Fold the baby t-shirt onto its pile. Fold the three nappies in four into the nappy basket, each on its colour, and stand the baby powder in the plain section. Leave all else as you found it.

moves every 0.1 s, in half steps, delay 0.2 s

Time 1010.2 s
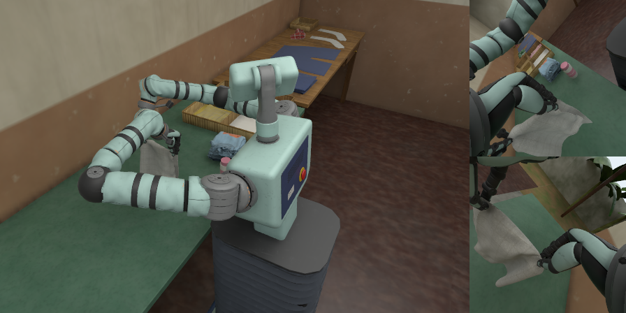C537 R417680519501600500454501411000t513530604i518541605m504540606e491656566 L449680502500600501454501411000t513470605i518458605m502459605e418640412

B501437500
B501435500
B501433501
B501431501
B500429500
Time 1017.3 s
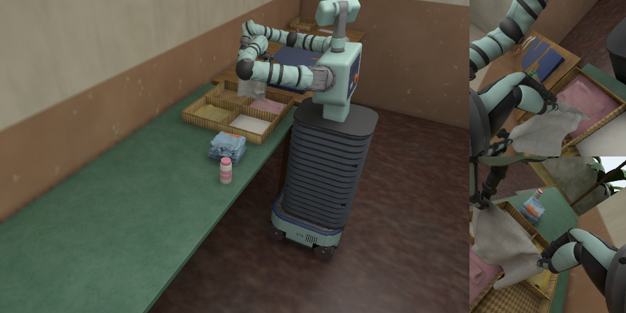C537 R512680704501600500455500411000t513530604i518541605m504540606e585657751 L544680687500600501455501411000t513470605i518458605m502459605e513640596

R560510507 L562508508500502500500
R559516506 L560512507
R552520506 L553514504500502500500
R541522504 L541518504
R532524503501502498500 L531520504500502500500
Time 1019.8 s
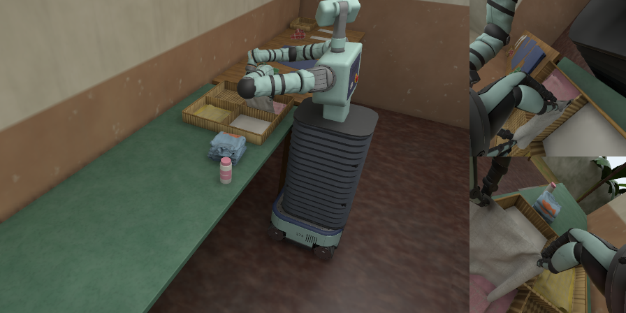C537 R519712683501600501454501411000t513530604i518541605m504540606e587677747 L551710667500600501453501412000t512470605i518458605m502459605e515654580

R483524464 L485526468
R485526465 L485528468499500502500
R485528468 L484528470
R485526468 L484528470
R485526468 L484530470
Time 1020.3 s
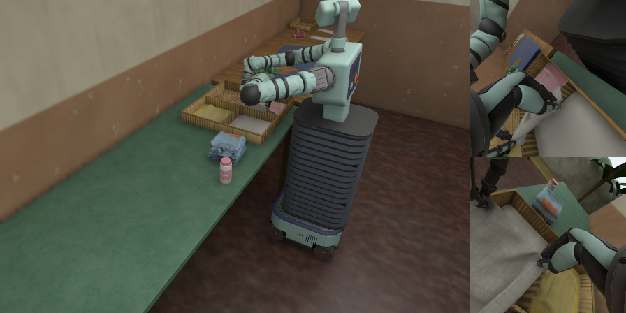C537 R514719674501600500454501411000t513530604i518541605m504540606e582680738 L546718658500600501453500412000t512470605i518458605m502459605e519656569

R487528469 L485532468
R488530472 L487532469
R488530472 L489530470
R488528472 L488530472
R486528471 L486530471
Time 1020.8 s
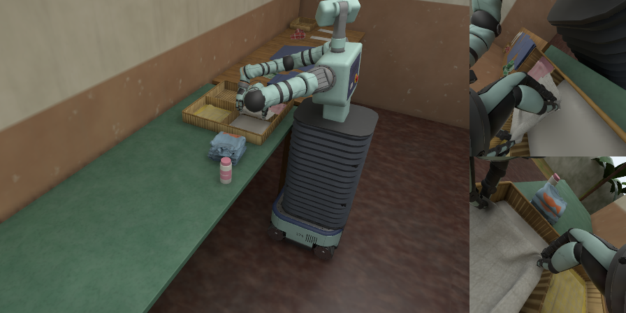C537 R509728665501600501454501411000t513530604i518541605m504540606e579684728 L542727649500600501453500412000t512470605i518458605m502459605e522659561

R486530471 L486532471
R488528472 L486532474
R492522480 L490524479
R495514487 L495516487
L497506493
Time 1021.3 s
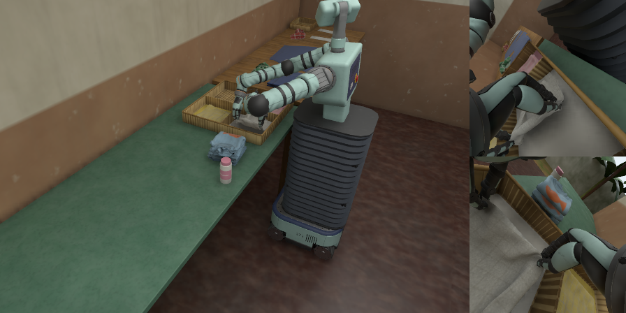C537 R505737657501600500454501411000t513530604i518541605m504540606e577686716 L537737641500600501453500412000t512470605i518458605m502459605e526661556

R503498499
hold
hold
L504498501
R501498498 L502500497
R501500496 L500502493
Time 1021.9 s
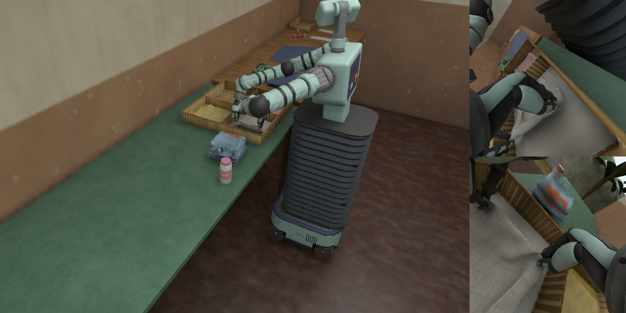C537 R504739656501600501454501411000t513530604i518541605m504540606e576686713 L536738640500600500453500412000t512470605i518458605m502459605e527662555

R499502494499500502500 L500504493
R499502494 L500506493
R501504496 L499506494
R501504496 L499504494
R498504496 L500504493
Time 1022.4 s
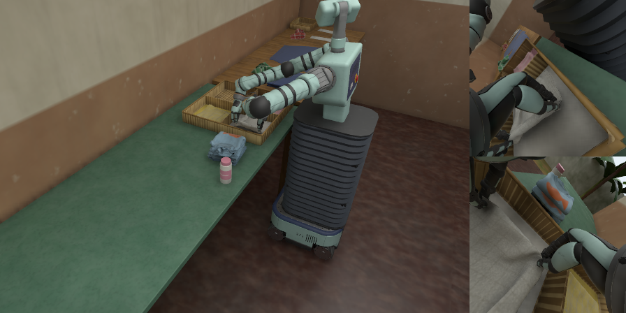C537 R504740654500600500454500411000t513530604i518541605m504540606e576686711 L536740638500600500453500412000t512470605i518458605m502459605e528662554

R498504496 L500506493
R499504494 L499508494
R500504493e495492487 L501506496
R501504496e493490488 L501506496
R499504497 L499506494
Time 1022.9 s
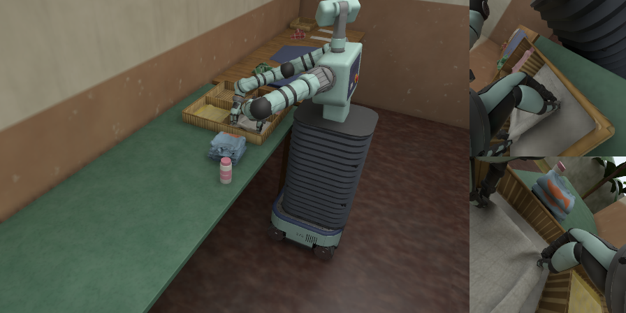C537 R502742653501600500454500411000t513530604i518541605m504540606e576686707 L535742636500600500453500412000t513470605i518458605m502459605e528663553

R501506496 L499506494
R502506494 L501504496
R502502497 L501502498
hold
hold
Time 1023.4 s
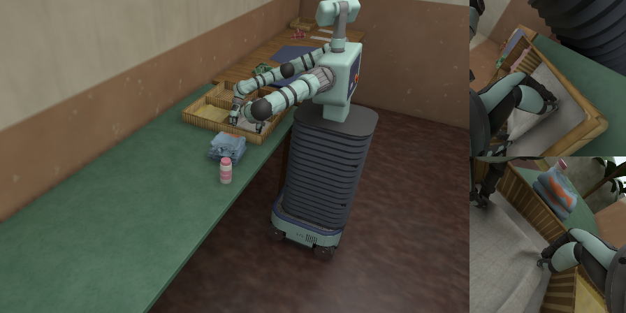C537 R502745651500600500454500411000t513530604i518541605m504540606e575685704 L534745634500600500453500412000t513470605i518458605m502459605e529664552

Lm503510495
hold
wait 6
R506496502t503527487i498482490m500492494e495492504 Lt504469485i498518490m502508495
Rt501515494i499494497m499501498e495490507 L503496502t502482493i499506497m502500498
R505496503t500499499i500510500m499512500 L502496504t500501498i500490500m500488500
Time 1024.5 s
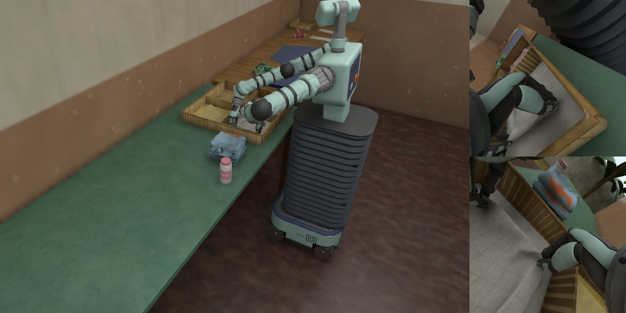C537 R501745651500600500454500411000t513530604i518541605m504540606e575685704 L534745634500600500453500412000t513470606i518459605m502460605e529664552

R506498502t500491500i500515501m500516501 L502496504t499509499i500484500m499483501
R506498502t499488501i500517501m501514500e497492501 L503496502501500498500t499511499i500483500m498484500
R506498502i500512500m501510500 L503496502
Rt500496500i500505499 L503496502t500504500i500495500m500497500
Rt500499500i500500499m500502500
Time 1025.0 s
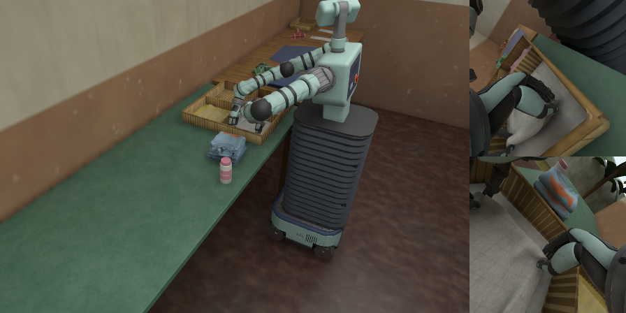C537 R502745651500600500454500411017t513525604i518554606m503554606e574683706 L534745635500600501453501412017t513475604i518446605m504445605e529664553

Li500501500
Lm500501500
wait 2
R504490501 L503492499
R504486498 L501488498499502502500
R504486498e492486497 L501486498
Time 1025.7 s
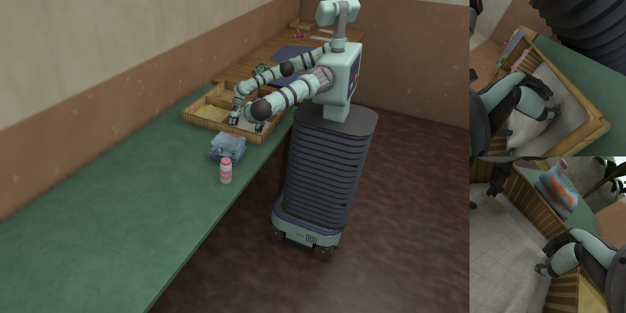C537 R502745651500600500454500411025t513520604i518558605m503558605e574683706 L534745635501600501453501412025t513480604i517442605m504442605e529664553

R504486498e492484497 L501486498
R503484499e493488495 L501486498
R501484498500498500500e493490495 L501488498
R502486497e493490495 L501488498
R502486497e495490497 L499486497
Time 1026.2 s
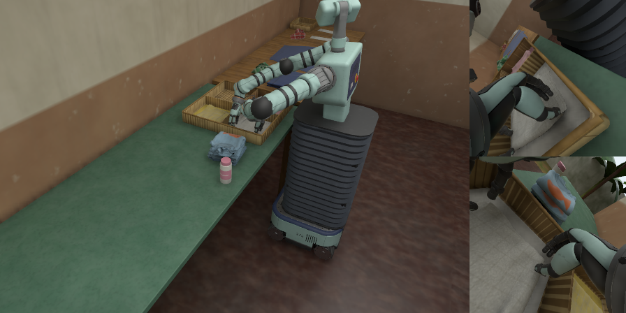C537 R502742651500600500454500411025t513520604i518558605m503558605e573680707 L534742634500600500452500412025t513480604i517442605m504442605e529662552

R501484498e495488497 L499486497
R504486498 L501486498
R504486498 L501486498
R501484498 L501486498
R501484498e495486494 L501486498
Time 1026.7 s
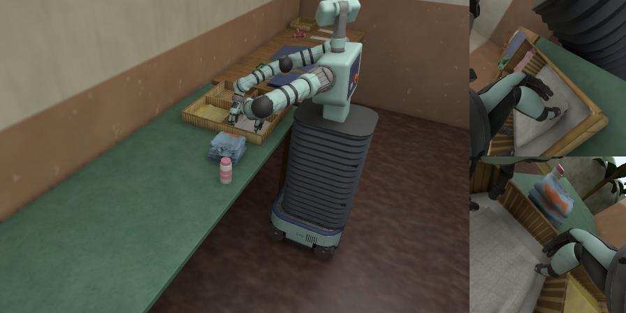C537 R502739650500600500455501411025t513520604i518558605m503558605e572677707 L533739633500600500452500412025t513480604i517442605m504442605e529660551

R501484498e493484495 L501486498
R501486498e495488497 L501486498
R501486498e495490497 L501486498
R503486499e496490495 L502486497
R503484499e496490495 L504486498
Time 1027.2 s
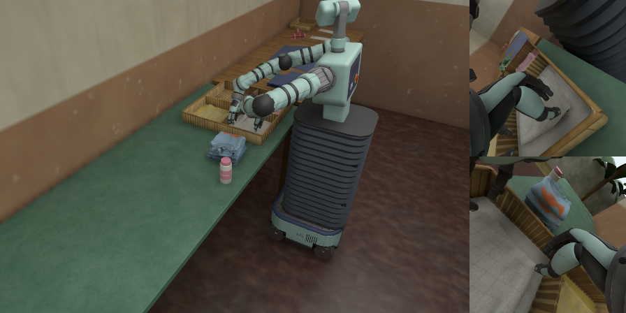C537 R501736649500600500455501411025t513520604i518558605m503558605e570674707 L533736633500600501452500412025t513480604i517442605m504442605e530658550

R504484498e496490495 L503486499
R504486498e496490495 L501486498
R501486498e496490495 L501486498
R503486499 L500486500
R503484499 L500486500
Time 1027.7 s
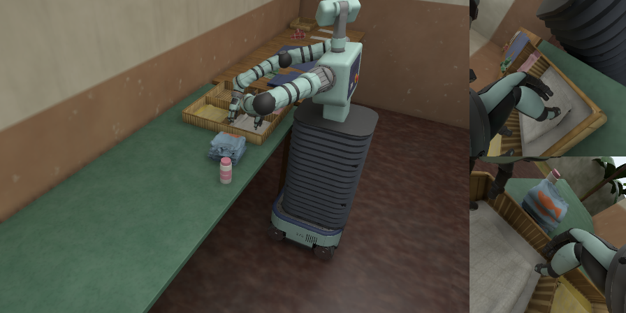C537 R501733648500600500455501411025t513520604i518558605m503558605e570670708 L533733632500600500452500412025t513480604i517442605m504442605e531655549

R503484499 L503486499
R503486499 L503486499
R503484499 L503486499
R504484501 L503486499
R504486501 L503486499
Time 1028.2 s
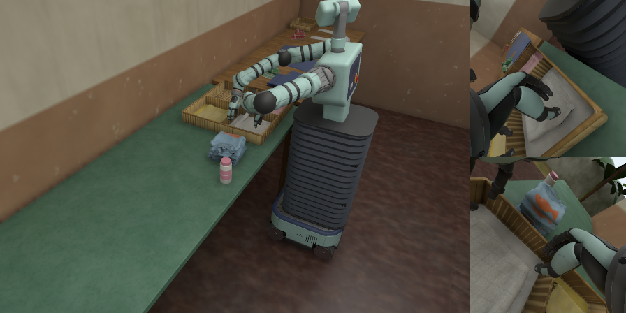C537 R500730648500600500455501411025t513520604i518558605m503558605e569668708 L532729632500600500452500412025t513480604i517442605m504442605e531653548

R503486502 L502488501
R503486502 L502488501
R503486499 L503486499
R504486498 L503486499
L502490501
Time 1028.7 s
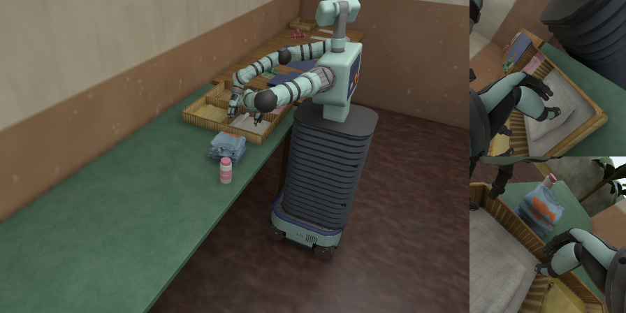C537 R500727648500600500454501411025t513520604i518558605m503558605e569666709 L532727631500600500452500412025t513480604i517442605m504442605e532652547

R503494502 L502494501
hold
hold
R508488510 L500486500499498502500
R513480523 L497476498499496502500
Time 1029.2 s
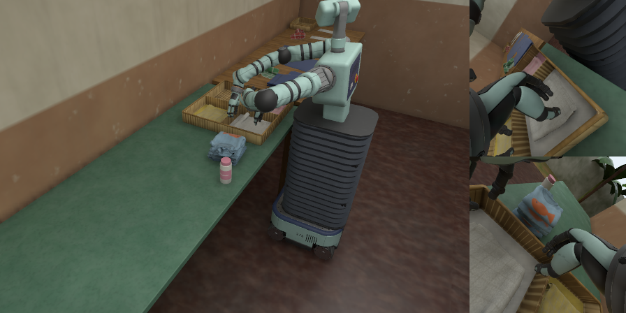C537 R500725648500600500455501411025t513520604i518558605m503558605e568665709 L532725631500600500452500412025t513480604i517442605m504442605e532651547

R520474538500502500500 L492466494500492500500
R524472546 L487462491500490500500
R525472551e510478556 L485462490500492500500
R525476556e513480555 L482462490500492500500
R523480555499500497500e515486552 L479464488500490500500
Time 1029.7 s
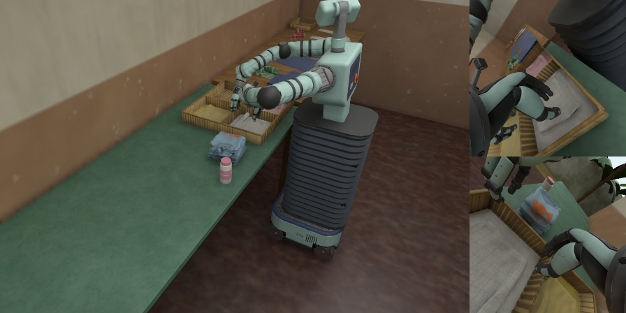C537 R504720656500600500454500411025t513520604i518558605m503558605e570662720 L529718629499600500458500409025t513479604i517442605m504442605e534646545

R523484555 L477468487500488500500
R522488556 L475468488500486500500
R522490556 L473470486500486500500
R525490556 L471474485500486500500
R525492556 L467474485500486500500
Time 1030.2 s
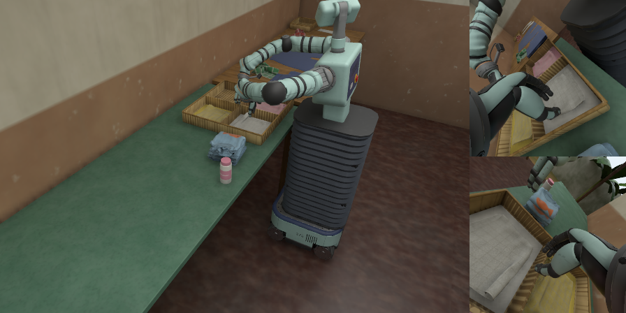C537 R510717671501600500454501411025t513520604i518558605m503558605e575658736 L522709626500600500468500405025t513479604i517442605m504442605e539640542

R525492556 L465474484500486500500
R523494555 L465476481499486502500
R518496544 L472482484499490502500
R515496532 L481488489500492500500
R509498516
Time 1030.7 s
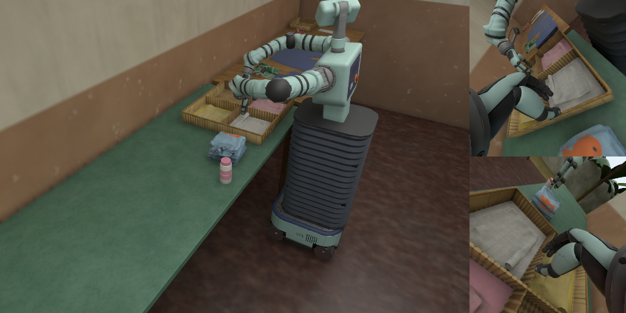C537 R515715686501600500454501411025t513520604i518558605m503558605e582657748 L512703621500600500480500402025t513479604i517442605m504442605e542636540

R504498505 L498496499
hold
hold
R505504493t500503500i500498500m500497500
R506512485t500505500i500496500m500495500e492502490
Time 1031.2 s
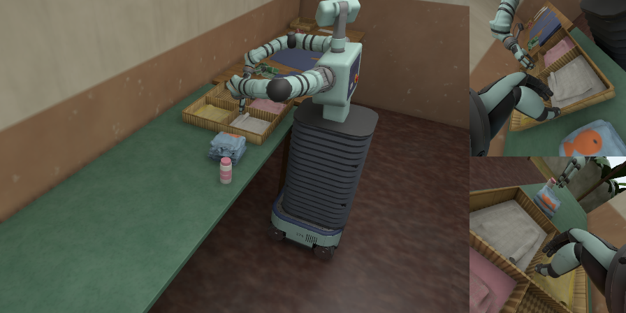C537 R516715689501600500454501411025t513520604i518558605m503558605e585657751 L510703620500600500483500401025t513479604i517442605m504442605e542636540

R510520475t500505500m500495500
R513526470t500505500i500496500m500495500
R515528471t500504500i500496500m500495500
R518528474t500504500i500496500m500495500
R521530476t500504500i500496500m500495500
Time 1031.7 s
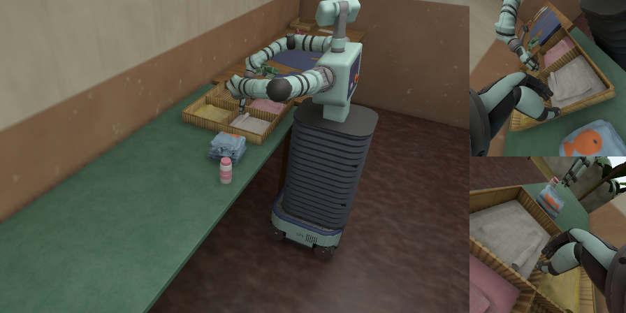C537 R518721684501600500454501411015t513526604i518554605m503553605e583659749 L510703620500600500483500401025t513479604i517442605m504442605e542636540

R522532479t500504500i500496500
R522534479t500503499i500498499m500499499
R521534480t501512496i500493497m500496498
R519534486t500502500i500499500m500499500
R516534491t501508497i500495499m500497499
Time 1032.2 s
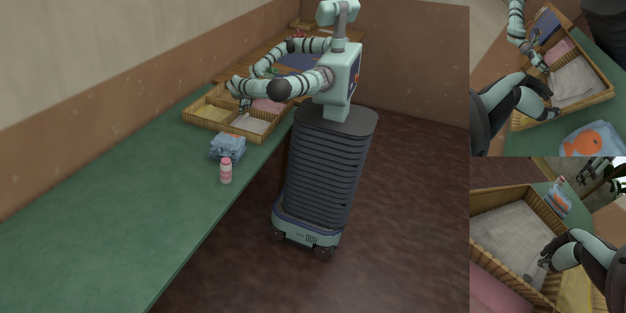C537 R523731677501600500454501411004t513531604i517548605m503547605e582663747 L510703620500600500483500401025t513479604i517442605m504442605e542636540

R511538495t501512495i499492497m500495498
R507538497t500497501i500501501m500501501
R504532501t500499500i500501500m500501500e500518490
R504522501t500494502i501502501m500504501
R503510499m500502501
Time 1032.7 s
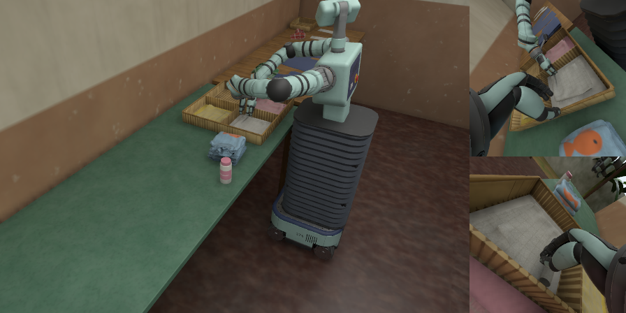C537 R525741675501600500454501411000t513536603i517546605m503544604e583670745 L510703620500600500483500401025t513479604i517442605m504442605e542636540

hold
hold
hold
R501498503
R499500504
R497500505
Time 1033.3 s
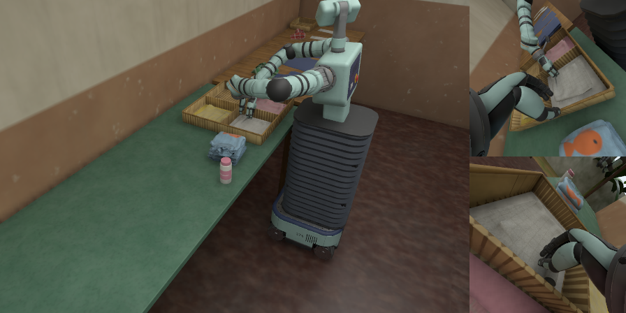C537 R525744675501600500454501411002t513532604i518547605m503547606e583672744 L510703620500600500483500401025t513479604i517442605m504442605e542636540

R494500505501500503500
R494500505
R494500505
R493500507
R493498507
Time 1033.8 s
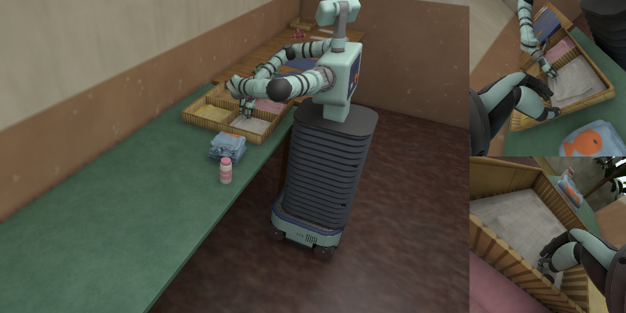C537 R523745676500600500454501411002t513532604i518547605m503547606e583673743 L510703620500600500483500401025t513479604i517442605m504442605e542636540

R494498505
R494498505
R494498505
R494498505
R493498507
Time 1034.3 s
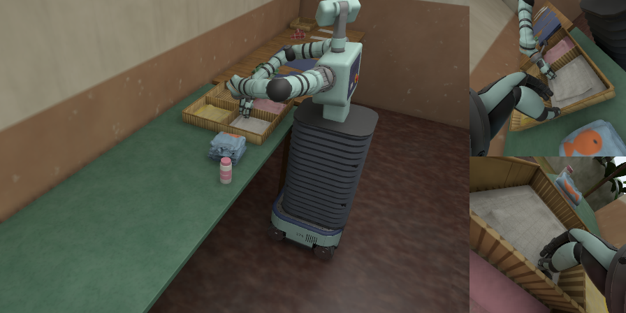C537 R521745678500600500454501411002t513532604i518547605m503547606e583674742 L510703620500600500483500401025t513479604i517442605m504442605e542636540

R493498507
R493498507
R494498505
R492498504
R491498506
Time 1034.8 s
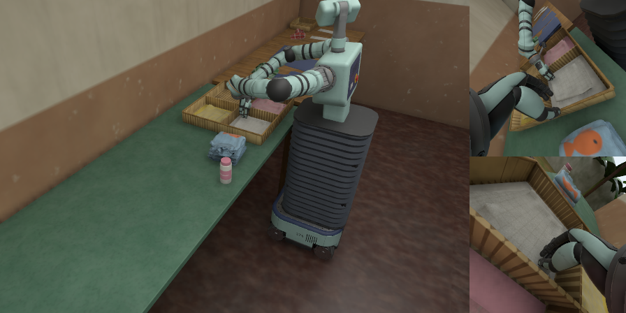C537 R518746680500600500454501411002t513532604i518547605m503547606e582675741 L510703620500600500483500401025t513479604i517442605m504442605e542636540

R494498505
R494498505
R494498505
R493498507
R494498505
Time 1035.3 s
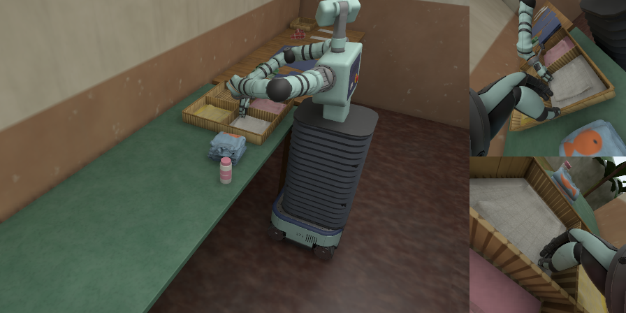C537 R515746681500600500454501411002t513532604i518547605m503547606e582676740 L510703620500600500483500401025t513479604i517442605m504442605e542636540

R495498504
R498498503
hold
hold
R504482501
